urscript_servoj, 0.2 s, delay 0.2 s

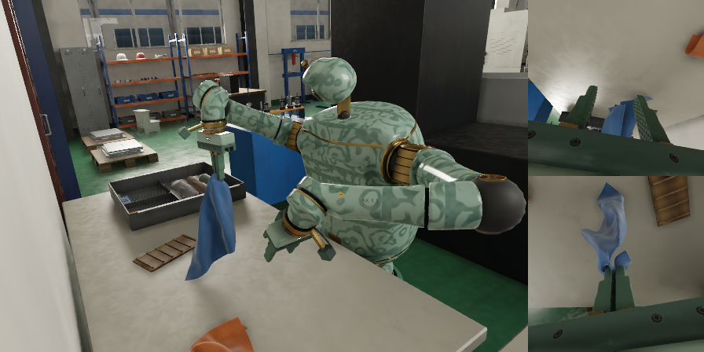R joints 131 27 -91 95 -108 123 14, 492 -102 269, 0 0 -100, 22 -97 0, 3. L joints 117 60 -102 116 138 -69 -23, 473 158 142, 0 -59 -81, 100 0 0, 50. Torso joints 212. Base. Camera 849 753 570, -48 -82 -32, -85 52 -7
servoj([2.2876, 0.4714, -1.5866, 1.6548, -1.8835, 2.1476, 0.2429]) # right
rq_move(249) # right
servoj([2.0454, 1.0521, -1.7738, 2.0253, 2.4064, -1.2006, -0.4060]) # left
rq_move(139) # left
set_torso([0.212])
set_base([0.000, 0.000, 0.0000])

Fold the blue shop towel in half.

servoj([2.3723, 0.4467, -1.5580, 1.6190, -1.8588, 2.2434, 0.3861]) # right
rq_move(255) # right
servoj([1.9978, 1.1147, -1.7384, 2.0338, 2.4560, -1.1613, -0.5037]) # left
set_base([0.000, 0.000, 0.0001])
